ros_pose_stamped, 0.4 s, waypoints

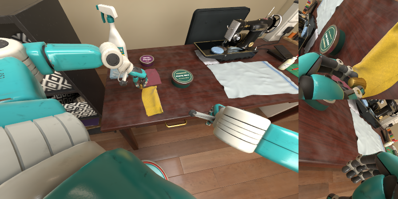R 345 -36 834, 9 0 -100, 100 0 9, 30, tips 10 11 82, 14 50 82, 3 51 83, -8 51 80, -18 53 72. L 331 240 833, 0 0 -100, -81 59 0, 9, tips 10 -21 82, 13 -40 83, 3 -39 82, -8 -34 81, -18 -35 72. Camera 115 44 1138, 47 34 -81, 58 -81 0
right_pose: {position: {x: 0.3454, y: -0.0359, z: 0.8344}, orientation: {x: 0.707, y: 0.706, z: 0.031, w: 0.031}}
right_gripper: {position: 0.0298}
right_thumb: {thumb_x: 0.0096, thumb_y: 0.0108, thumb_z: 0.0822}
right_index: {index_x: 0.0139, index_y: 0.0501, index_z: 0.0823}
right_middle: {middle_x: 0.0026, middle_y: 0.0509, middle_z: 0.0827}
right_ring: {ring_x: -0.0082, ring_y: 0.0508, ring_z: 0.0801}
right_little: {little_x: -0.0178, little_y: 0.0527, little_z: 0.0720}
left_pose: {position: {x: 0.3309, y: 0.2402, z: 0.8333}, orientation: {x: 0.455, y: -0.891, z: -0.002, w: 0.001}}
left_gripper: {position: 0.0087}
left_thumb: {thumb_x: 0.0099, thumb_y: -0.0212, thumb_z: 0.0816}
left_index: {index_x: 0.0134, index_y: -0.0404, index_z: 0.0829}
left_middle: {middle_x: 0.0026, middle_y: -0.0392, middle_z: 0.0824}
left_ring: {ring_x: -0.0083, ring_y: -0.0336, ring_z: 0.0805}
left_little: {little_x: -0.0184, little_y: -0.0347, little_z: 0.0722}

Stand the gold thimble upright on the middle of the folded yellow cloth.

right_pose: {position: {x: 0.3455, y: -0.0360, z: 0.8344}, orientation: {x: 0.707, y: 0.706, z: 0.031, w: 0.031}}
right_gripper: {position: 0.0296}
right_thumb: {thumb_x: 0.0097, thumb_y: 0.0105, thumb_z: 0.0822}
right_index: {index_x: 0.0139, index_y: 0.0493, index_z: 0.0823}
right_middle: {middle_x: 0.0026, middle_y: 0.0504, middle_z: 0.0827}
right_ring: {ring_x: -0.0081, ring_y: 0.0505, ring_z: 0.0801}
right_little: {little_x: -0.0178, little_y: 0.0529, little_z: 0.0720}
left_pose: {position: {x: 0.3435, y: 0.1990, z: 0.7948}, orientation: {x: 0.426, y: -0.905, z: -0.001, w: 0.002}}
left_gripper: {position: 0.0000}
left_thumb: {thumb_x: 0.0109, thumb_y: -0.0305, thumb_z: 0.0787}
left_index: {index_x: 0.0132, index_y: -0.0339, index_z: 0.0809}
left_middle: {middle_x: 0.0027, middle_y: -0.0373, middle_z: 0.0812}
left_little: {little_x: -0.0184, little_y: -0.0352, little_z: 0.0723}
